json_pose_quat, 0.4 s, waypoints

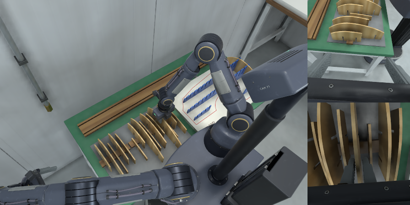R 367 -57 72, 0 1 -100, -12 -99 -1, 15. L 395 510 211, -9 -76 -64, -99 11 0, 110. Base. Camera -22 465 1191, 37 -42 -83, -69 -72 5
{"right": {"position": [0.367, -0.057, 0.072], "rotation": [0.007, -0.998, 0.060, 0.000], "gripper": 0.015}, "left": {"position": [0.395, 0.510, 0.211], "rotation": [0.316, 0.605, -0.675, 0.280], "gripper": 0.110}, "base": [0.000, 0.000, 0.000]}

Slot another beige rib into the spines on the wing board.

{"right": {"position": [0.367, -0.057, 0.075], "rotation": [0.004, -0.998, 0.055, -0.001], "gripper": 0.000}, "left": {"rotation": [0.315, 0.606, -0.675, 0.279]}}
